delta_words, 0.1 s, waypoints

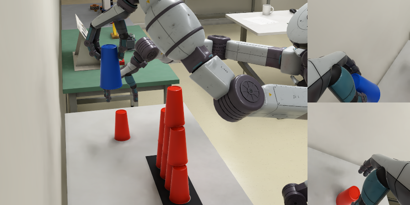R -156 753 1826, 0 100 0, -100 0 9, 102, tips 22 -3 153, 30 119 155, 6 119 154. L -151 406 1367, 0 100 0, 98 0 -21, 51, tips 21 -20 153, 30 -91 154, 6 -91 154. Base. Camera 964, -1 39 92, 100 2 0

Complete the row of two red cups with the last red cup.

R left 10 down 32 away 18 cw 1 tipleft 1 open 1t500500500i500500500m500500500 L down 1 tipaway 0 close 14t500494500i500502500m500503499 B501499500
